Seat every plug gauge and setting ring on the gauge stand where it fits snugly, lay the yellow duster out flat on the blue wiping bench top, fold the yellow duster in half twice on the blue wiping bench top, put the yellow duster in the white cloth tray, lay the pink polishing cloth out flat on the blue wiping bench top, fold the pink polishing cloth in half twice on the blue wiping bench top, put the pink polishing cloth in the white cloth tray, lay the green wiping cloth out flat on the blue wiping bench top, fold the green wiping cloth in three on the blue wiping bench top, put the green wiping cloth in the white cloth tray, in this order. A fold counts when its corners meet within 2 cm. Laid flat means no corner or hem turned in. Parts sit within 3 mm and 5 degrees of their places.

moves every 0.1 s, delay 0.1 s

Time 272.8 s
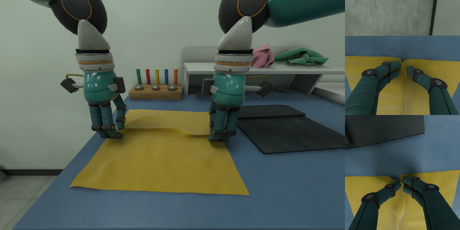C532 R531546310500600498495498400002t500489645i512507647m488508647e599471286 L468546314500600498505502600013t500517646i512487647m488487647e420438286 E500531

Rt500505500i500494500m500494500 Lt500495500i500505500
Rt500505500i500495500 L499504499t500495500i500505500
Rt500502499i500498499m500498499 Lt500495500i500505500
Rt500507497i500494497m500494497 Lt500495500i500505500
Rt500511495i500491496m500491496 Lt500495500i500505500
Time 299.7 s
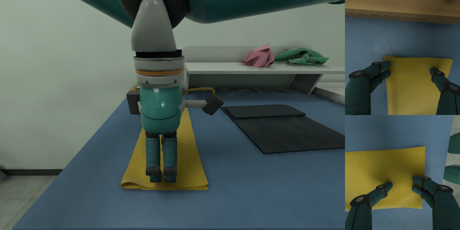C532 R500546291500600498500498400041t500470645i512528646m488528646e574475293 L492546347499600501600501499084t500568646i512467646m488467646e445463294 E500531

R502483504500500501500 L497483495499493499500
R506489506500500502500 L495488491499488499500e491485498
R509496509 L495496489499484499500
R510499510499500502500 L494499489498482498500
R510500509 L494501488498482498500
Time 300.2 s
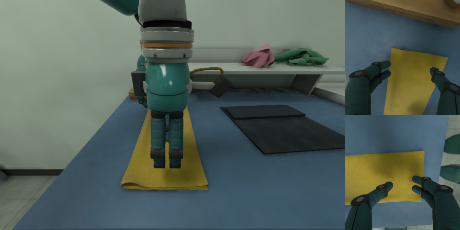C532 R503540294498600498500498400040t500471645i512528646m488528646e579472292 L490540343501600499598499520084t500568646i512467647m488467646e439456293 E500531

R509499509500500502500 L493499489498482498500
R509499509500501502500 L493498488498482499500
R509499509500500502500 L494499487498483499500
R510499511500500502500 L495500487498483498500
R510498511500500502500 L494499488499482498500
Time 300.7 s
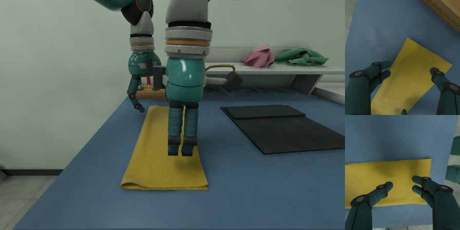C532 R508539299495600498500498400040t500471645i512528646m488528646e584472291 L487540337504600497588498548084t500568646i512467647m488467646e433453292 E500531

R510498512500501502500 L494499489499482498500
R509499511500500502500 L494498489498482498500
R509501511500500502500 L493499488498482499500
R509500510 L494499487498482499500
R509499509500500502500e509496497 L495499487498483498500e491489495
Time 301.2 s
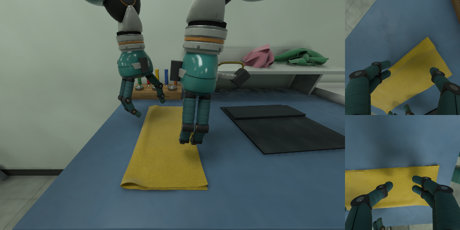C532 R513539305491600498500498400040t500471645i512528646m488528646e590471289 L483539331509600497567496575084t500568646i512467647m488467646e426449290 E500531

R508499510500500502500 L496499487498483498500
R507500510 L497500488498482499500
R504502510499500501500 L500501488497482500500
R501503510 L503502488497483500500
R499503510 L504504487497482500500
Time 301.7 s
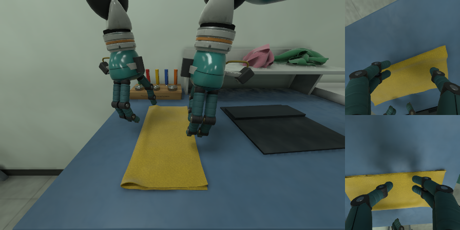C532 R516538310488599497500497400040t500471645i512528646m488528646e593471288 L482538324512599497538498592084t500568646i512467647m488467646e422444288 E500531

R498503509 L504504488497482501500
R498503509499501500500 L505504489497483501500
R498504509 L507504489497485500500
R498503506 L505503492498489500500
R499502503 L503502495499493500500
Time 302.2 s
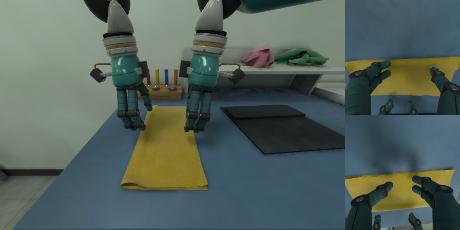C532 R516540315488599496499496400040t500471645i512528646m488528646e591472289 L485540318512599496507503600084t500568646i512467647m488467646e424441288 E500531

R500501502 L501501498499496500500
hold
L500500500
hold
Lt500489500i500504500m500504500
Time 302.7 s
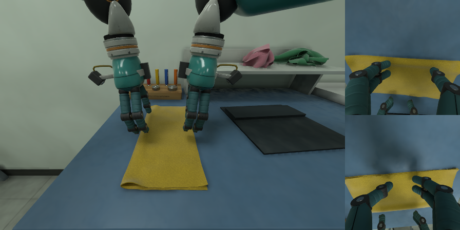C532 R515541316488599496499496400040t500471645i512528646m488528646e590472289 L485541316513599495500505600084t500568646i512467647m488467646e425441288 E500531

Lt500478500i500505500
Lt500479500m500504500
Lt500483499
Lt500487499
Lt500488500
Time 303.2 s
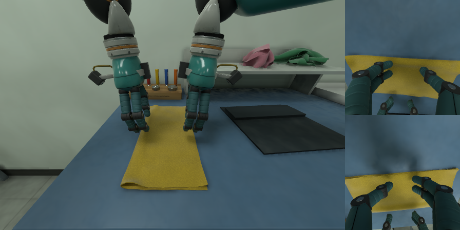C532 R515541316488599496499496400040t500471645i512528646m488528646e590472289 L485541316513599495500505600055t500544646i512472647m488471646e425441288 E500531

Lt500488500
Lt500498500i500502500m500503500
Lt500493498i500508498m500508498
Lt500498500i500501500m500501500
Lt500490498i500505499m500504499
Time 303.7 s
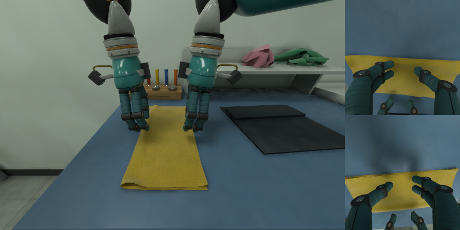C532 R515541316488599496499496400040t500471645i512528646m488528646e590472289 L485541317513599495500505600039t500532645i512476646m488476646e425441288 E500531

Lt500498501i500496501m500496501
L501501500500500501500
R499502500500500498500 L501502500500500502500
R499504500500499496500 L502504501501500503500
R498506500501499495500 L503506501501500505500
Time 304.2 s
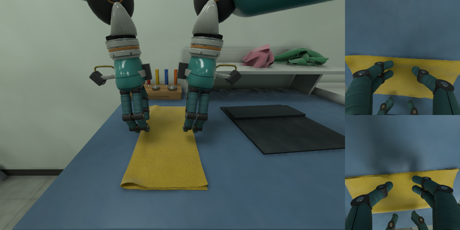C532 R515541316491599496499496400040t500471645i512528646m488528646e589472290 L486542317510599496500504600039t500529645i512473647m488473646e427441288 E500531

R498507500501500495500 L503508500501500506500
R498507501501500496500 L502508500
R499507501500500498500 L500507500500500502500
R500507501500500499500 L499507499
R500507500 L500506499
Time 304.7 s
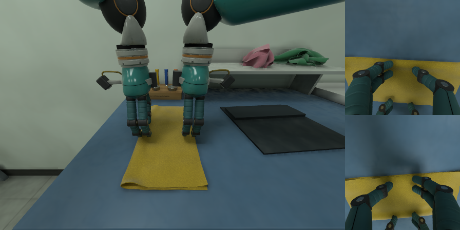C532 R515545317496600497499497400040t500471645i512528646m488528646e585473291 L486546317504600496500504600039t500529645i512473647m488473646e432442290 E500531

R500505500 L500505500
R500503500 L500504500
R500502500 Lt500501500
R501502500
hold
Lt500502501
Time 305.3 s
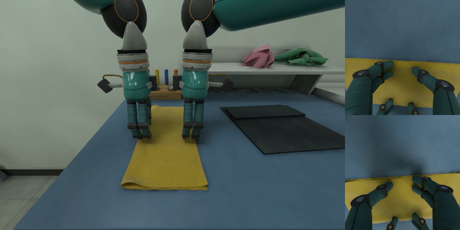C532 R515546317496600497499497400040t500471645i512528646m488528646e585474291 L486547317504600497500503600038t500528645i512473647m488473646e432443290 E500531

Rt500504500i500496500m500496500 Lt500498501i500504500m500504500
Ri500495500m500495500 Lt500497501i500505500
Rt500504500 Lt500496500i500505500m500504500
Rt500504500i500495500m500495500 Lt500496500i500505500m500504500
Rt500504500i500495500m500495500 Lt500496500i500505500m500504500
Rt500504500m500495500 Lt500496500i500505500m500504500
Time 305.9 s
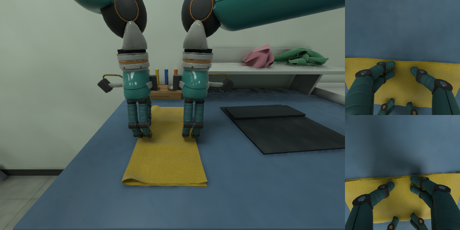C532 R515546317496600497499497400031t500475645i512524646m488523646e585474291 L486547317504600497500503600031t500525645i512477647m488477646e432443290 E500531

Rt500504500i500495500m500495500 Lt500496500i500505500m500504500
Rt500504500i500495500m500495500 Li500505500m500504500
Rt500504500i500495500m500495500 Lt500497501i500505500m500504500
Rt500504500i500495500m500495500 Lt500497501i500505500m500504500
Rt500504500i500494500m500495500 Lt500496500i500505500m500504500
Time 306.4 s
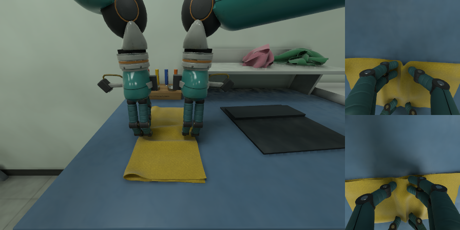C532 R515546317496600497499497400020t500480645i512519647m488515647e585474291 L486547317504600497500503600019t500520645i512485647m488483646e432443290 E500531

Rt500505500m500495500 Lt500496500i500505500m500504500
Rt500505500i500493499m500495500 Lt500496500i500505500m500504500
R500502500t500505500i500494499m500495500 Lt500496500i500505500m500504500
Rt500505500i500494500m500495500 Lt500496500i500505500m500505500
Rt500505500i500495500m500495500 Lt500496500i500505500m500505500
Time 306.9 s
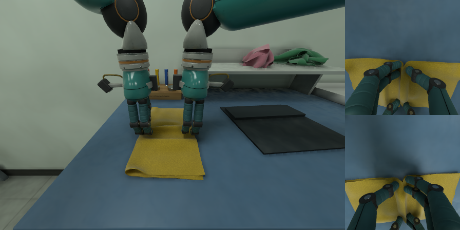C532 R515546317496600497499497400009t500485645i512513647m488509647e585474291 L486547317504600497500503600008t500515645i512490646m488488646e432443290 E500531

Rt500505500i500495500m500495500 Li500505500m500505500
Rt500505500i500494500m500494500 Lt500496500i500505500m500505500
Rt500503500i500494500m500494499 Lt500500501i500505500m500506500
Rt500501499i500493499 Li500506500m500506500
Ri500492499 Lt500500499m500507499
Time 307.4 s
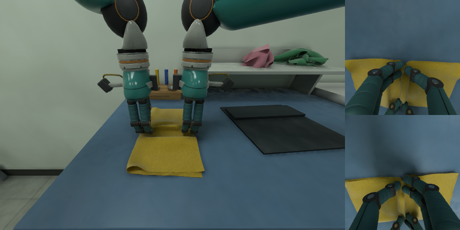C532 R515546317496600497499497400002t500488647i512508648m488505648e585474291 L486546317504600497500503600002t500513646i512495647m488492648e432443290 E500531

Rt500505498i500496498m500495498 Lt500495498i500504498m500504498
Rt500509497i500494497m500493497 Lt500491497i500505497m500506497
Rt500512496i500493496m500491496 Lt500488496i500506496m500507496
Li500506497
hold
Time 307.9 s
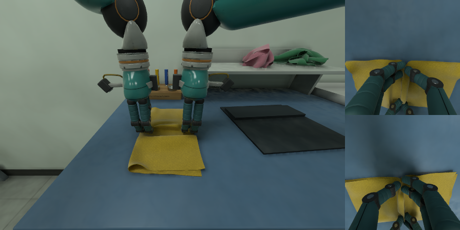C532 R515546317496600497499497400000t500489646i512507647m488503648e585474291 L486547317504600497500503600000t500511646i512498646m488495647e432443290 E500531

hold
Rt500516492i500487494m500486493 Lt500484493i500511495m500512494
Rt500523487i500481490m500481489 Lt500477488i500516491m500518491
R501502500t500524487m500480489 L499502500i500517491
R501500500i500481490 L499500500t500478488m500518491
R501498500 L499497501
R500495501 L499494501
R500491502t500515491 L499490501501500500500
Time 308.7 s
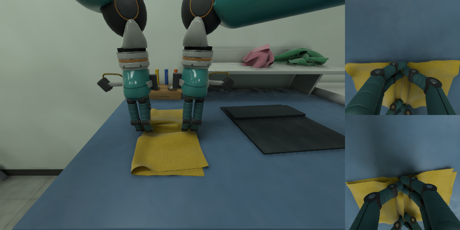C532 R515545317496600497499497400000t500500641i512499644m488495644e585473291 L486546317504600496500504600000t500509645i512501645m488497646e432442290 E500531

R501487503501500500500t500512493i500488494m500491495 L500487502
R501483504502500500500 L500484505502500500500
R500480506503500500500 L500480507503500500500
R499478508504500500500 L501477508504500500500
R499478508503500500500t500508496i500492496m500499498 L502477508504500500500
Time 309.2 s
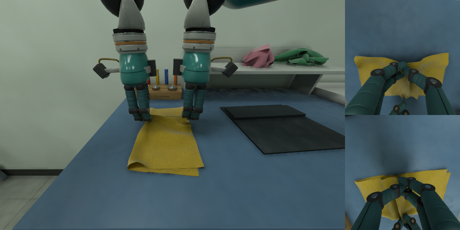C532 R515537319496600500499500400000t500501641i512499644m488492642e586469291 L486538319504600500500500600000t500509645i512501645m488498646e430437288 E500531

R499478509503500500500 L501478509503500501500
R500477510504500500500t500507496m500500498 L499477510503500501500
R500478511504500500500t500508495m500498498 L499478511504500500500
R500479511504500500500t500510495i500490495m500496498 L500478513504500500500
R501480513504500500500t500512493i500488494m500495497 L500480514504500500500e501490496
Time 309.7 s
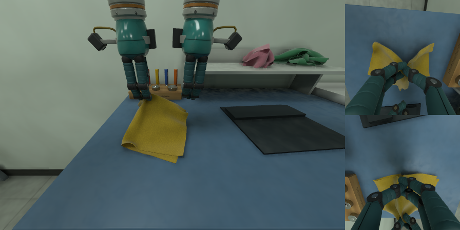C532 R515524325496600508499508400000t500501641i512499644m488494642e585461291 L486524325503600508500492600000t500509645i512501645m488498646e429429284 E500531

R502481515504500500500t500511494i500489494 L499481515504500500500
R501482517504500500500t500507496i500492496m500498499 L500483517504500500500
R499481518504500500500 L501483518504500500500
R499483518504500499500 L501485517504500500500
R499483519504500499500 L501485518504500500500
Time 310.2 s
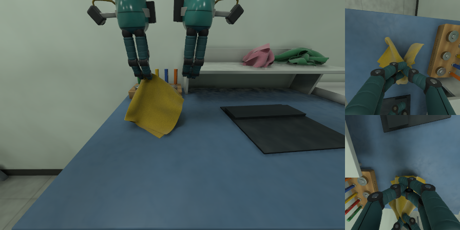C532 R515514333496599514499514401000t500501641i512500645m488494642e584457291 L486515333503599514500486599000t500509645i512501645m488498646e430426283 E500531

R500484517504500500500 L501485517504500500500
R500486515503500500500 L500488515503500500500
R501491511502500500500 L499491511502500500500
R500495507 L499494507
R500498504501500500500 L500497504501500500500
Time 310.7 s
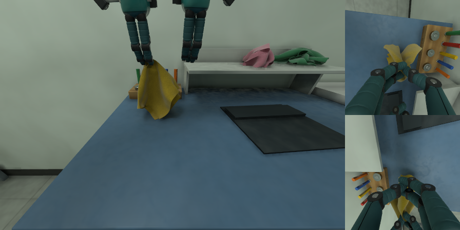C532 R515506341497598520499520402000t500501641i512500645m488494642e581453291 L486507341503598520500480598000t500508645i512501645m488498646e431425283 E500531

R499499501 L500499501
L500500500
hold
hold
hold
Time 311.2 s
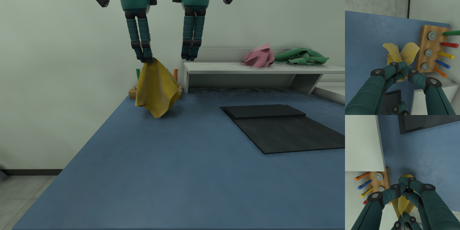C532 R515505342497598521499521402000t500501641i512500645m488494642e581453292 L486506342503598521500479598000t500508645i512501645m488498646e431425283 E500531

hold
hold
hold
hold
hold
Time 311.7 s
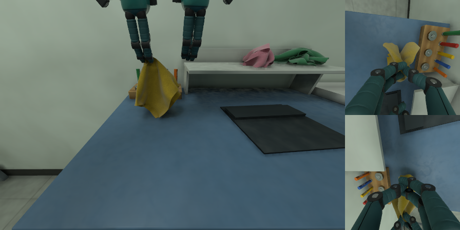C532 R515505342497598521499521402000t500501641i512500645m488494642e581453292 L486506342503598521500479598000t500508645i512501645m488498646e431425283 E500531

hold
hold
hold
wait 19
R501502500500500503500
R503504499499499506500t500500499i500498498m500505501
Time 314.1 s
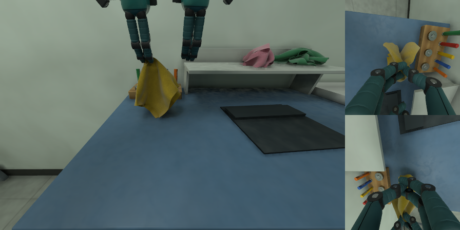C532 R515506342497598521499521402000t500501641i512500645m488494642e581453291 L486507342503598521500479598000t500508645i512501645m488498646e431425283 E500531

R506506499498498510500t500482503i500517502m500523505
R508507499498497514500t500470504i500533502m500537505
R509509499498497516500t500465505i500530502m500541504
R509509499497497516500t500471503i500525501
R509509499497497516500
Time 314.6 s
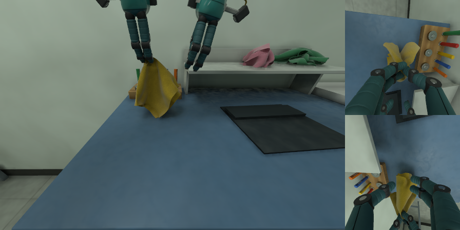C532 R518509341474595517499518402040t500472646i512528647m488528647e592459289 L486507342504598521500479598000t500508645i512501645m488498646e431425283 E500531

R508508499498498515500t500493500m500506500
R507506499499498512500
R505504499499499508500
R503502499499499504500
hold
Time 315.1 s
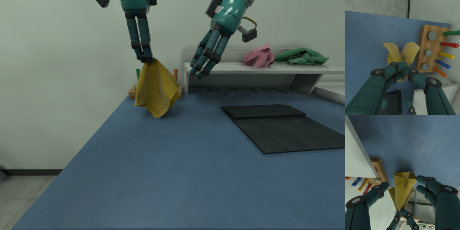C532 R521512341454588513499514401059t500462646i512537647m488538647e603467284 L486507342503598521500479598000t500508645i512501645m488498646e431425283 E500531

R500500500500500500500
hold
hold
R500500500499501501500t500496500i500504500m500503500
R500500500498502502500 L500499499
R501499499496504504500t500497500 L500498499
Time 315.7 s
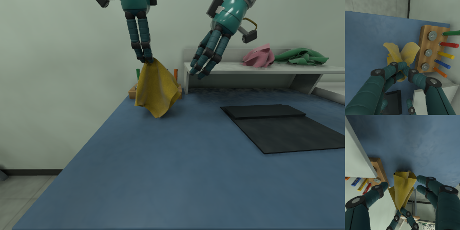C532 R521512341452587512498513401064t500459646i512540647m488540647e604468283 L486506342503598521500479598000t500508645i512501645m488498646e431425283 E500531

R502498498494506505500 L500497499
R503498497491508507500 L500496499
R503499497490510509500 L500496499
R503499497489511509500 L500496498
R503498496489511510500 L500496498
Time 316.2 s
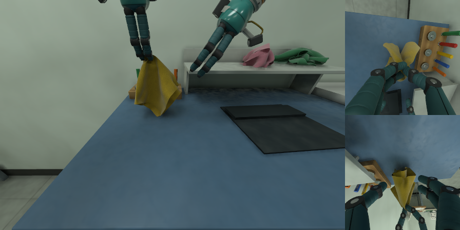C532 R522512339444582508483498401066t500458646i512541647m488540647e606470282 L486505341503598521500479598000t500508645i512501645m488498646e431424283 E500531

R503498496489511510500 L500495498
R503498495489510510500 L500496498
R503498496489510510500 L500496499
R503498496488511510500 L501496499
R503498497488511510500 L500495499
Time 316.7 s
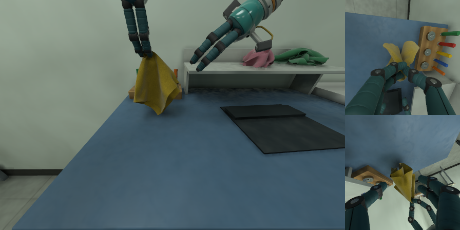C532 R523510337429570504465470411066t500458646i512541647m488540647e612475277 L486502341504598521500479598000t500508645i512501645m488498646e430423282 E500531

R503498497488510509500 L500495498
R502499497488510509500 L500495498
R501500498487509509500 L500495498
R500501500486508509500 L500495499
R499501501485507509500 L500496499
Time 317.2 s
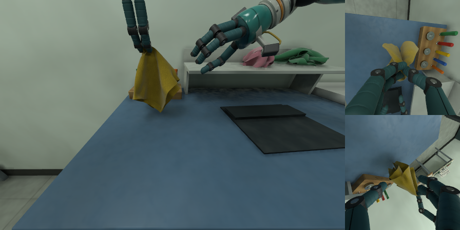C532 R524509336420560503458447426066t500458646i512541647m488540647e615479274 L486500340503598521500479598000t500508645i512501645m488498646e430422281 E500531

R498502501485507508500 L499496499
R497502501485507508500 L500496498
R498502501485506509500 L500496498
R498502500485506509500 L500497498
R498502501485506508500 L500497498
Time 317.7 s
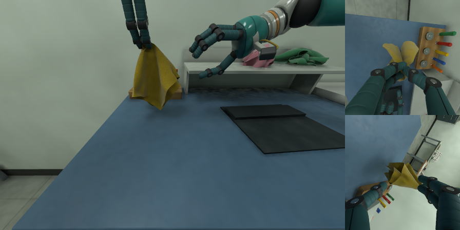C532 R523510336411545498462421453066t500458646i512541647m488540647e614485274 L486498339503598521500479598000t500508645i512501645m488498646e429421280 E500531

R498503501485506508500 L500496498
R498503501485507508500 L499495498
R498502500485507508500 L500495498
R498502500485506508500 L501496498
R499502501485506508500 L501497498e502495497
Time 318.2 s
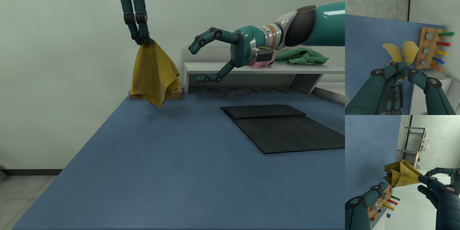C532 R521510336405532498469407479066t500458646i512541647m488540647e614490272 L486495338503598521500479598000t500508645i512501645m488498646e429420279 E500531

R499501501488505507500 L500497498
R499500501491504506500 L500497498
R499501500493503504500 L500497499
R499501500496502502500
hold
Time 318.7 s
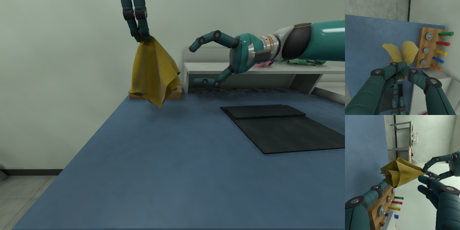C532 R521511337402521501479402499066t500458646i512541647m488540647e614494271 L486494337503598521500479598000t500508645i512501645m488498646e429418278 E500531

R500501500499500500500
hold
hold
hold
R498500499
R496501498
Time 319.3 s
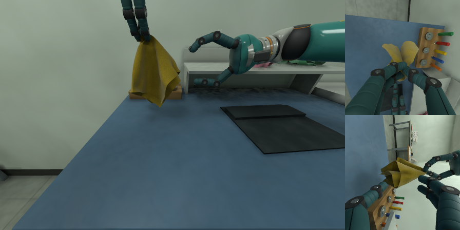C532 R521511337402521501479402500066t500458646i512541647m488540647e613494271 L486494337503598521500479598000t500508645i512501645m488498646e429418278 E500531

R493503498
R491504498
R490504498
R490503498
R489502499
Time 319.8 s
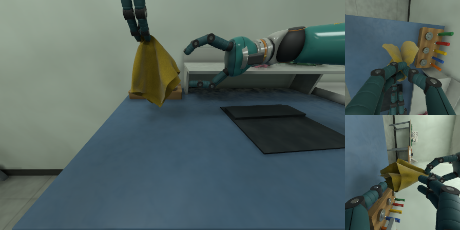C532 R516513336402521501479402500066t500458646i512541647m488540647e612495271 L486494337503598521500479598000t500508645i512501645m488498646e429418278 E500531

R489502499
R489502500
R489502500
R489502499
R490502499
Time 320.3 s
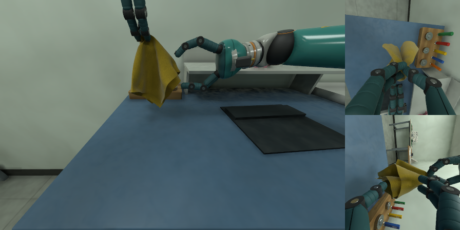C532 R510514335402521501479402500066t500458646i512541647m488540647e609496273 L486494337503598521500479598000t500508645i512501645m488498646e429418278 E500531

R491502500
R493502500
R496501500
hold
hold
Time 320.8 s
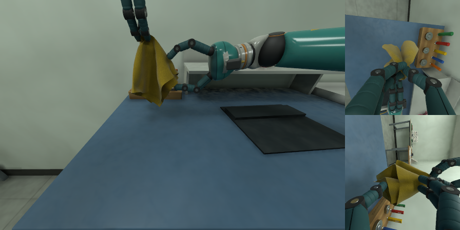C532 R507515335402521501479402500066t500458646i512541647m488540647e607497274 L486494337503598521500479598000t500508645i512501645m488498646e429418278 E500531

hold
hold
hold
hold
hold
hold
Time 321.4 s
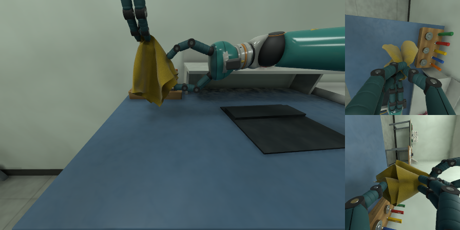C532 R507515335402521501479402500066t500458646i512541647m488540647e607497274 L486494337503598521500479598000t500508645i512501645m488498646e429418278 E500531

hold
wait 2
R500500500500500503500
R500500500500500506500
R501501500500500509500
R501501500500500511500
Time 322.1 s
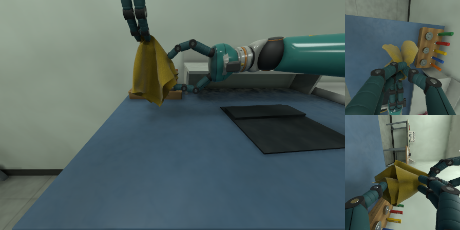C532 R507514335401516501484401500066t500458646i512541647m488540647e607499273 L486494337503598521500479598000t500508645i512501645m488498646e429418278 E500531

R500502500500500512500
R499501500501500512500
R500501500500500513500
R500501499500500512500
R499501499500500510500
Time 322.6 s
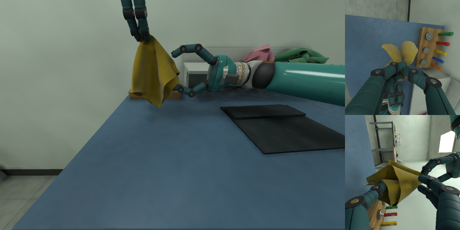C532 R507515335400493501507400500066t500458646i512541647m488540647e602510270 L486494337503598521500479598000t500508645i512501645m488498646e429418278 E500531

R499501500500500507500
hold
R501501500500500501500
R501500500
R500500500
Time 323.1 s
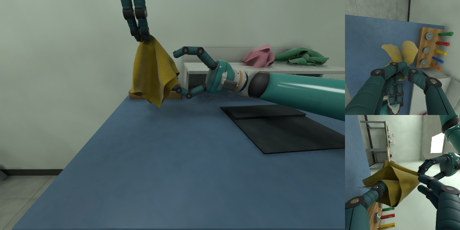C532 R507515335401485501515401500066t500458646i512541647m488540647e598515268 L486494337503598521500479598000t500508645i512501645m488498646e429418278 E500531

hold
hold
R499500500
hold
hold
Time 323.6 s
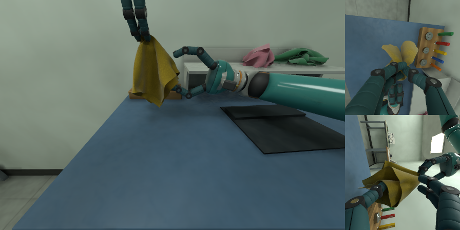C532 R507515335401485500515401500066t500458646i512541647m488540647e598515269 L486494337503598521500479598000t500508645i512501645m488498646e429418278 E500531

hold
hold
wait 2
R500498500t500502500i500498500m500498500
R501496501t500505500i500495500m500495500
R502494501
